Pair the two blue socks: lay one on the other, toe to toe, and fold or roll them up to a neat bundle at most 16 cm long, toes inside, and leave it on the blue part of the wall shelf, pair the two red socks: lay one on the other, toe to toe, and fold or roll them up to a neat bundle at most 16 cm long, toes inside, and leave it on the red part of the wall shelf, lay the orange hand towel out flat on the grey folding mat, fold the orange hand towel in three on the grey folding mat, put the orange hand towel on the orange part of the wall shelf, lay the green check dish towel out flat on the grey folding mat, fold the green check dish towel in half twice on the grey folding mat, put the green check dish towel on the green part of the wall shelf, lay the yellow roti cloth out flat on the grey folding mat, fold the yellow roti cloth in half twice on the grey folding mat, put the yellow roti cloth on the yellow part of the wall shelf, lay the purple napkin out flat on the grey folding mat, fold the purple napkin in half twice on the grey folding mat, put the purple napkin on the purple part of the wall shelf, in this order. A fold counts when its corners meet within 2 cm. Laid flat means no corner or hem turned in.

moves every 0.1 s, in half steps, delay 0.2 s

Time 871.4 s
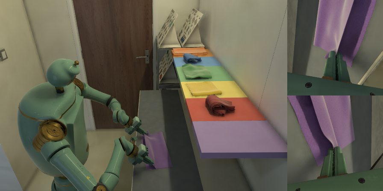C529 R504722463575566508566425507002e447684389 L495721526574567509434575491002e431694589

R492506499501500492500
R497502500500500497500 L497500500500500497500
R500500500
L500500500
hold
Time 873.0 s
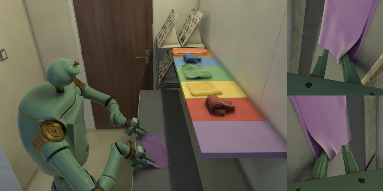C529 R505721463578562510561421507035e446685388 L496719527578562509438578492035e430695590

R503494500 L503492500
R500494500 L500494500500500500500
R490496500 L489496498501500502500
R479500498500500503500 L479500498501500504500
R475502496499500506500 L473502497
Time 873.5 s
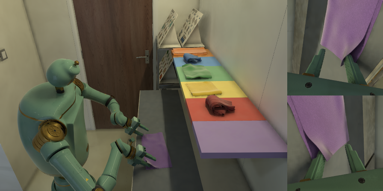C529 R504719464578562510561421507042e446685388 L496718527578562509438578492042e430695590

R475500496499500506500 L473500497499500506500
R473500497499500508500 L474498494499500508500
R470498497498500511500 L473496493498500511500
R470498497498500514500 L472498495498498514500
R474496499498500514500 L473496497499498516500
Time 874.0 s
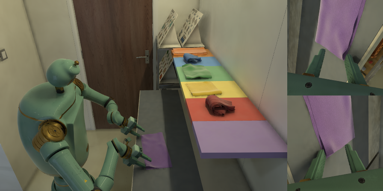C529 R497720462573567509567426508042e444686386 L488718526573568508433574491042e428697588

R486488501497502517500 L482486498499500516500
R496480501497502520500 L492478499498502518500e515496487
R497476500498500521500 L497476500498500521500
R496472498498500521500e525468504 L499476498498500521500
R496472498498500521500 L499476498498500521500
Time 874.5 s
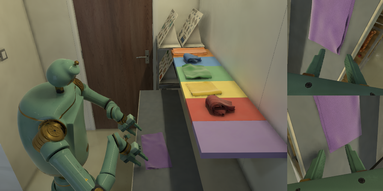C529 R493716462561579507578439509042e448683388 L484714525561579507421561490042e430698585

R497474500497500520500 L500476500497500520500e534472496
R500484500498500511500 L500486500498500511500
hold
hold
hold
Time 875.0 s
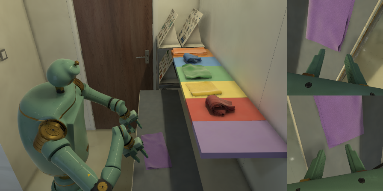C529 R493711462550586506586450510042e452677389 L484710525550587505414550489042e435694583

R494498499502508503500 L509496496502506503500e515482504
R489494495505518506500 L519492492505514506500e525468507
R487494495506522508500 L523490491505518506500
R485494496506524508500 L522488486503520508500
R485494496507526510500 L521490485503520508500
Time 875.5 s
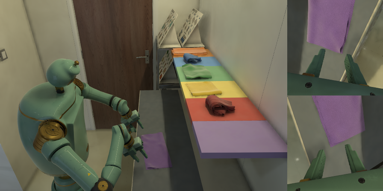C529 R490710461546588503589454497042e453676390 L488708523546589503411546500042e439690583

R485496496507526510500 L521490485505520506500
R485498496505526511500 L520490480506522508500
R483496497505528511500 L519490479506524508500
R482496498508530511500 L518492477504524509500
R483496500508530511500 L520494476504524509500
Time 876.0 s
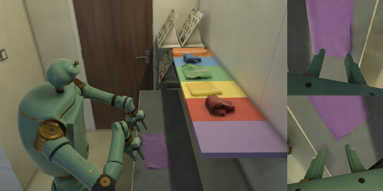C529 R487709460539592498589462473042e456671391 L494706518540592499410539519042e444686578

R484496499508530511500 L519494474506526508500
R484496499508532511505 L516496474506526508505
R483496500508532511500 L513496473506526508500
R484498502508530514500 L510498473505526511497e514496465
R484500502507530513497 L508500470505528511500
